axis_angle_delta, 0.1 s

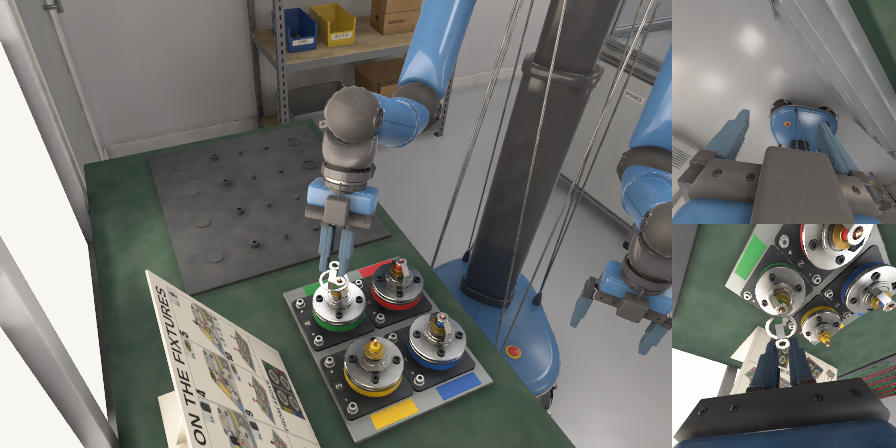R 673 -168 161, 35 9 -93, -27 96 -1, 18. L 476 240 46, 0 0 -100, 0 -100 0, 94. Base. Camera 1133 81 704, -66 -36 -66, -49 87 2

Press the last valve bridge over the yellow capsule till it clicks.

right position: 2.9 5.2 0.2; rotation: -0.01 0.06 1.00 18.5; gripper: 0.0
left position: 0.0 0.0 0.0
